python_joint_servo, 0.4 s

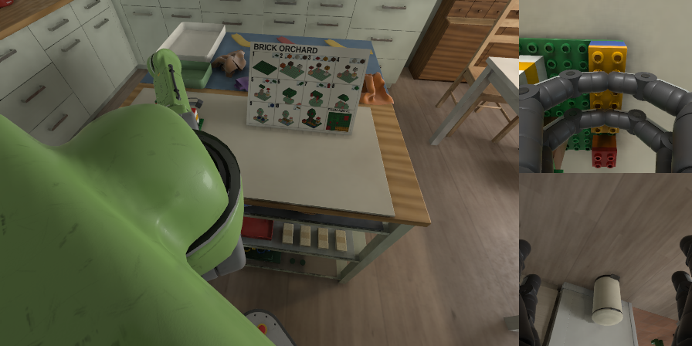R joints 75 -18 47 86 126 131 71, 157 -587 819, -6 -20 -98, 96 -27 0, 126, tips 18 -74 147, 18 74 147, -18 74 147, -18 -74 147. L joints 71 45 35 18 42 -122 19, 274 766 907, 0 0 -100, -67 -74 0, 0, tips 19 7 130, 18 -4 130, -18 -6 131, -18 5 131. Torso joints 674. Base. Head 52 52. Camera 78 62 1514, 38 48 -79, 79 -62 0
right.servo_j([1.312, -0.319, 0.817, 1.498, 2.205, 2.279, 1.243])
right.gripper.move(0.126)
right.move_thumb(0.018, -0.074, 0.147)
right.move_index(0.018, 0.074, 0.147)
right.move_middle(-0.018, 0.074, 0.147)
right.move_ring(-0.018, -0.074, 0.147)
left.servo_j([1.242, 0.791, 0.617, 0.315, 0.734, -2.135, 0.330])
left.gripper.move(0.000)
left.move_thumb(0.019, 0.007, 0.130)
left.move_index(0.018, -0.004, 0.130)
left.move_middle(-0.018, -0.006, 0.131)
left.move_ring(-0.018, 0.005, 0.131)
torso.move(0.674)
base.move(0.000, 0.000, 0.000)
head.move(0.905, 0.909)

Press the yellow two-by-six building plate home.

right.servo_j([1.312, -0.318, 0.816, 1.497, 2.206, 2.278, 1.244])
left.servo_j([1.161, 0.643, 0.897, 0.307, 0.802, -2.305, 0.410])
left.gripper.move(0.044)
left.move_thumb(0.019, 0.033, 0.143)
left.move_index(0.018, -0.035, 0.141)
left.move_middle(-0.018, -0.039, 0.142)
left.move_ring(-0.018, 0.036, 0.140)
